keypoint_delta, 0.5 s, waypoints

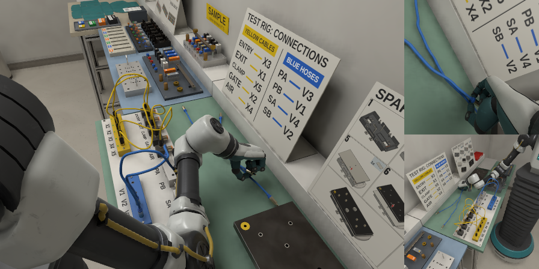R 137 600 532, 26 93 -25, 81 -7 58, 0, tips 18 37 106, 20 51 108, 7 44 63, -10 40 57, -22 40 52. Base. Camera 1480, 0 64 77, 100 0 0

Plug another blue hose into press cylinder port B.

R500497500499500499499500499t501512494i502490493m500501499r500502499l500501499 B500500500
